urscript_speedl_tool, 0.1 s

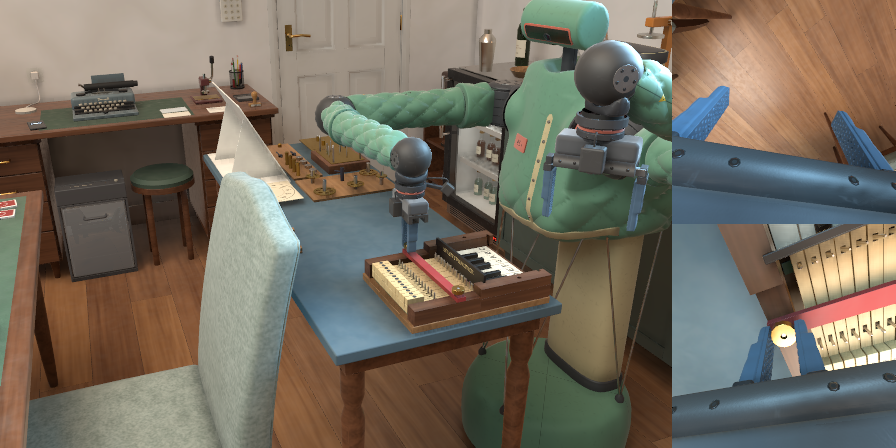R 155 658 1416, 0 100 0, 25 0 -97, 23. L 369 391 935, 0 100 0, 87 0 -49, 110. Camera 1557, -1 39 92, 100 2 0

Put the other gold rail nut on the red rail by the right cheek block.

speedl(in_tool([0.000, 0.000, 0.000, 0.00, 0.00, 2.03]), a=5) # right
rq_move(254) # right
speedl(in_tool([0.000, 0.000, 0.000, 0.00, 0.00, 0.00]), a=5) # left
rq_move(0) # left
